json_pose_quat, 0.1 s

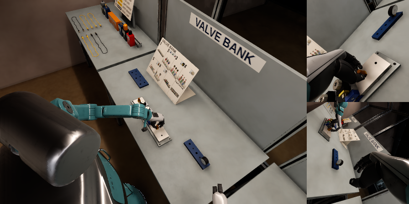R 481 -260 172, 50 19 -85, 45 78 44, 30, tips 15 24 125, 24 69 125, 6 69 125. L 460 209 62, 0 -1 -100, -99 11 0, 12, tips 14 -33 125, 24 -63 125, 6 -57 126. Base. Camera 182 -229 977, 30 53 -79, 87 -49 0
{"right": {"position": [0.481, -0.260, 0.172], "rotation": [0.220, 0.285, 0.917, 0.169], "gripper": 0.030, "thumb": [0.015, 0.024, 0.125], "index": [0.024, 0.069, 0.125], "middle": [0.006, 0.069, 0.125]}, "left": {"position": [0.460, 0.209, 0.062], "rotation": [0.003, 0.667, -0.745, 0.001], "gripper": 0.012, "thumb": [0.014, -0.033, 0.125], "index": [0.024, -0.063, 0.125], "middle": [0.006, -0.057, 0.126]}, "base": [0.000, 0.000, 0.000]}

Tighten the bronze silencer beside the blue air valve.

{"right": {"thumb": [0.015, 0.024, 0.124], "index": [0.024, 0.069, 0.126]}, "left": {"position": [0.460, 0.209, 0.061], "rotation": [-0.002, 0.794, -0.608, 0.001], "gripper": 0.000, "thumb": [0.017, -0.051, 0.119], "index": [0.023, -0.052, 0.123], "middle": [0.006, -0.051, 0.122]}}
